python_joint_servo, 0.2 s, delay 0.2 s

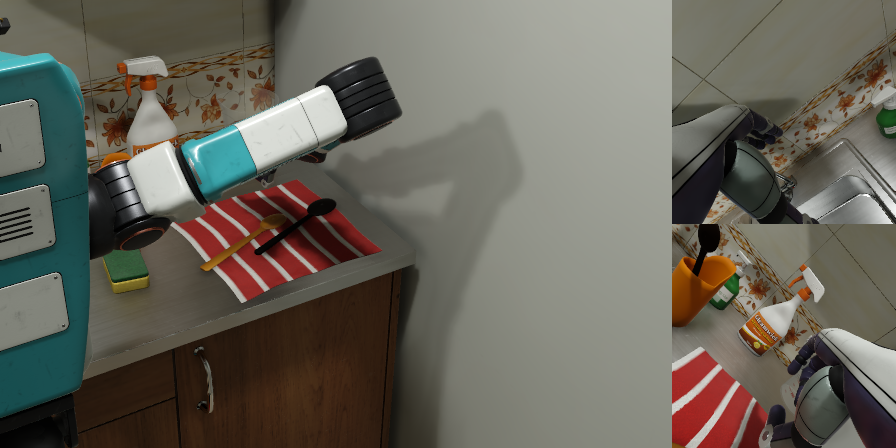R joints 41 118 -74 109 41 15 46, 389 -556 129, 39 -4 -92, 90 20 38, 20, tips 17 20 105, 16 75 105, 6 36 87, -9 32 79, -18 32 70. L joints 114 9 -87 88 72 -89 78, 563 -97 309, 0 0 -100, -100 0 0, 93, tips 15 10 122, 21 -103 119, 4 -105 123, -13 -106 119, -28 -102 98. Torso joints 351. Camera -1086 203 1086, 70 -46 -54, -53 -85 3
right.servo_j([0.722, 2.052, -1.292, 1.908, 0.712, 0.256, 0.803])
right.gripper.move(0.020)
right.move_thumb(0.017, 0.020, 0.105)
right.move_index(0.016, 0.075, 0.105)
right.move_middle(0.006, 0.036, 0.087)
right.move_ring(-0.009, 0.032, 0.079)
right.move_little(-0.018, 0.032, 0.070)
left.servo_j([1.981, 0.161, -1.521, 1.527, 1.250, -1.553, 1.362])
left.gripper.move(0.093)
left.move_thumb(0.015, 0.010, 0.122)
left.move_index(0.021, -0.103, 0.119)
left.move_middle(0.004, -0.105, 0.123)
left.move_ring(-0.013, -0.106, 0.119)
left.move_little(-0.028, -0.102, 0.098)
torso.move(0.351)

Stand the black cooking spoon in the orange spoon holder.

right.servo_j([0.244, 1.985, -1.055, 1.557, 0.435, 0.519, 1.004])
right.gripper.move(0.009)
right.move_thumb(0.018, 0.027, 0.104)
right.move_index(0.018, 0.067, 0.106)
right.move_ring(-0.009, 0.031, 0.078)
right.move_little(-0.018, 0.032, 0.071)
left.servo_j([1.982, 0.157, -1.520, 1.524, 1.251, -1.554, 1.360])
